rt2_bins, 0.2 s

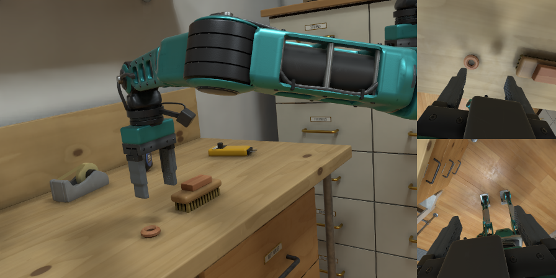R 406 56 216, 0 0 -100, 0 -100 0, 94. L 340 629 87, 1 0 -100, 71 -71 1, 68. Camera -437 601 327, 97 -10 -20, -13 -99 -11

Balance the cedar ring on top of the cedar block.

0 128 128 128 128 128 128 0 112 141 111 128 128 128 71
